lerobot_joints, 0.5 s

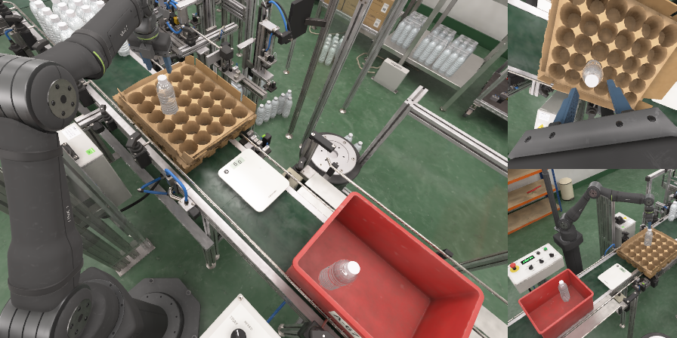R joints -37 46 48 0 78 0, 589 422 256, 11 8 -99, 59 -81 0, 55. Camera 244 -265 846, 43 30 -85, 69 -72 9
{"j1.pos": -36.6, "j2.pos": 46.0, "j3.pos": 47.9, "j4.pos": -0.3, "j5.pos": 78.3, "j6.pos": 0.3, "grip.pos": 50}

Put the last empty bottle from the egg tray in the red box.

{"j1.pos": -36.6, "j2.pos": 46.4, "j3.pos": 48.7, "j4.pos": -0.1, "j5.pos": 76.9, "j6.pos": 0.0, "grip.pos": 50}
